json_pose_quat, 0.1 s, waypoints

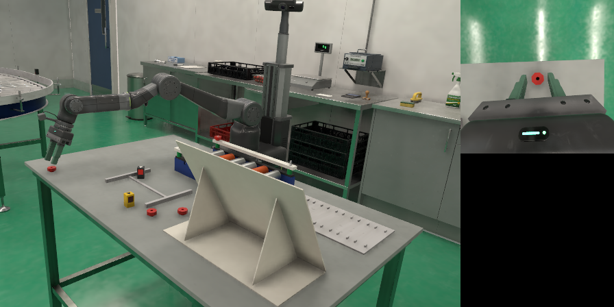R 892 -234 48, 42 2 -91, 5 -100 0, 43. Base. Camera 1420 1218 569, -68 -66 -31, -71 71 6
{"arm": {"position": [0.892, -0.234, 0.048], "rotation": [0.008, -0.976, -0.023, -0.216], "gripper": 0.043}, "base": [0.000, 0.000, 0.000]}

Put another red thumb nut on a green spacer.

{"arm": {"position": [0.891, -0.234, 0.049], "rotation": [0.006, -0.977, -0.018, -0.213]}}
